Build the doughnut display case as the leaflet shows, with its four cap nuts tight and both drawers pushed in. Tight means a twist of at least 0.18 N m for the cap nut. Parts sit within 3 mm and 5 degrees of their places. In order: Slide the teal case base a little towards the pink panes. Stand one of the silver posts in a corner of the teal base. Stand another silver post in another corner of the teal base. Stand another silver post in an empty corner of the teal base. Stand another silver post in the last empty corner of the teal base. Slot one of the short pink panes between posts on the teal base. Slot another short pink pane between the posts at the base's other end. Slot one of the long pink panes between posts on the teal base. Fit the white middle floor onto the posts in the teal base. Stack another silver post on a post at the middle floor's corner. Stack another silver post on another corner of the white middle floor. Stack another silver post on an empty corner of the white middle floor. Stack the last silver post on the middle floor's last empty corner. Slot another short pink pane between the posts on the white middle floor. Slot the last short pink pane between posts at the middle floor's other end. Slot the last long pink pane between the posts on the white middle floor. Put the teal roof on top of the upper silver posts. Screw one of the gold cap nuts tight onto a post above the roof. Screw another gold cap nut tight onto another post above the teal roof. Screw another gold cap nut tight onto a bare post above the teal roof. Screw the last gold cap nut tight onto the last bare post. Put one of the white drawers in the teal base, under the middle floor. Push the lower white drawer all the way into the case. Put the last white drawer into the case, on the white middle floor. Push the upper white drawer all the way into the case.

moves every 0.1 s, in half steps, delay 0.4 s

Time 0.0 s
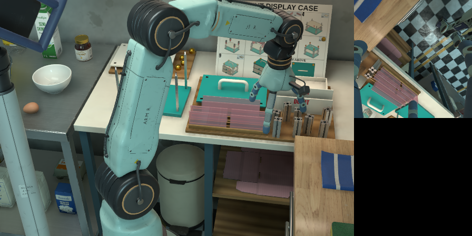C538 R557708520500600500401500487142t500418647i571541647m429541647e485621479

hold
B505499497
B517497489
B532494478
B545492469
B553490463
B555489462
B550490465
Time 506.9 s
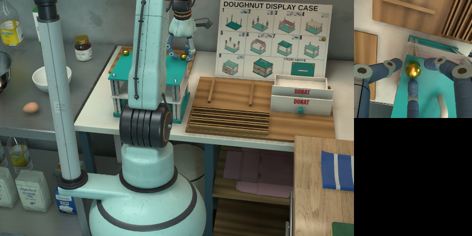C538 R496729632499600500454499411037t500474646i523513646m477513646e480627556

Rt500504496i495497495m506497495
Rt500509494i489493492m512493492
Rt500508496i492495496m508495495
Rt500507497
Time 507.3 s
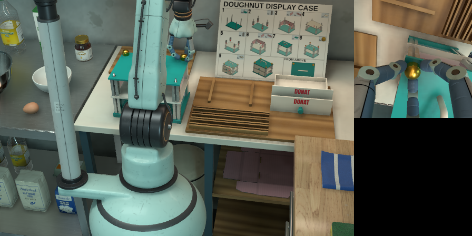C538 R496729632499600500454500411022t500481648i517510648m484509648e480627556

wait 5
R498496498
hold
Rm508495496
R500496500t500509496i491495495m510494495
Rt500510495i489494494m511493493
R500496500502502500500t500511495i488493494m512492493
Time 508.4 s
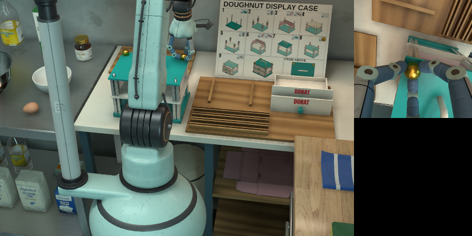C538 R496729632499600500454499411020t500481646i516509645m485508645e480627556

R500496498502516500500i489493494
R498496498500536500500
R498496500500560500500
R500496500500576500500
R500496500500584500500
R500496500500584500500
R500496500500584500500
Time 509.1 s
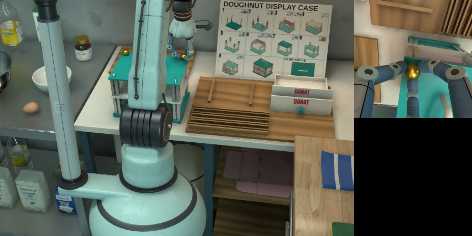C538 R496729632499600500438500422020t500481646i516508645m485508645e480627556

R500496500500586500500
R500494500500586500500
R500494500500584500500i488495494m510491493
R500496500500584500500
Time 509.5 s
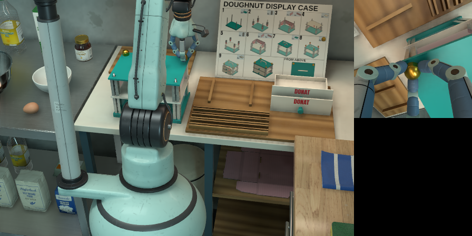C538 R496729632500600500404500472020t500481646i516508645m485508645e480627556

R500496500500586500500
R500494500500586500500
R500494500500586500500
R500496500500586500500
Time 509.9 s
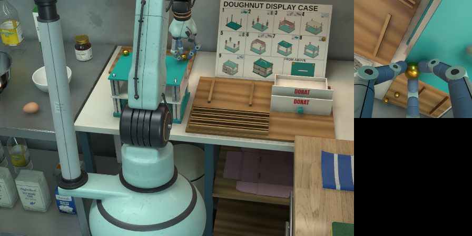C538 R496729632500600500406500535020t500481646i516508645m485508645e480627556

R500496500500586500500
R500494500500586500500
R502494500502586500500
R502496498502586500500
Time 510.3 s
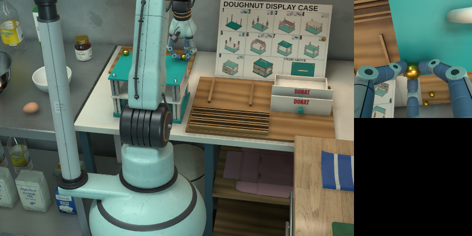C538 R496729632500600500446500584020t500481646i516509645m485508645e480627556

R500494498500586500500
R500494500500586500500
R500496498500586500500
R500496498500586500500
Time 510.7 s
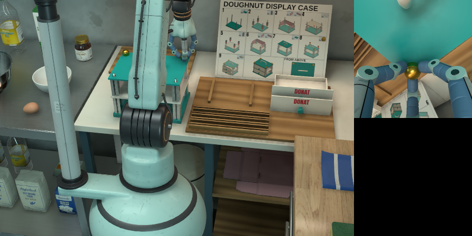C538 R496729632500600500507500600020t500481646i516509645m485508645e480627556

R500496498500586500500
R500494498500586500500m510489493
R500494498500588500500
R500496498500586500500
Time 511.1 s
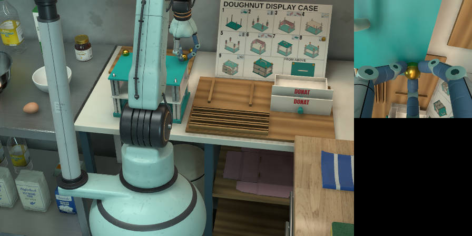C538 R496729632500600500565500576020t500482645i516508645m485509645e480627556

R500496498500582500500i487497494m508487493
R500496500500562500500
R500496500500542500500i486497494m507486493
R500496500500532500500
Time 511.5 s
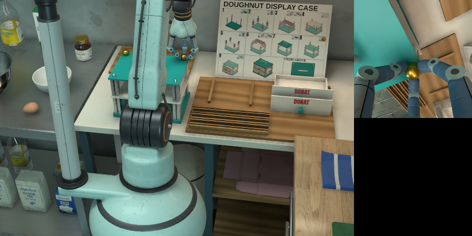C538 R497729632500600499598500522019t500482646i517507645m487510645e480627556

R500500500500488500500i487498495m506484494
hold
hold
hold
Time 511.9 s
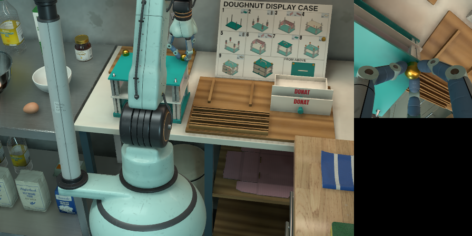C538 R497729632500600499598500481019t500482646i517507645m487511645e480627556

hold
Rt500516492i481494490m513481488
Rt500520489i476491486m518479484
R498502500t500521488i476491485m518478483
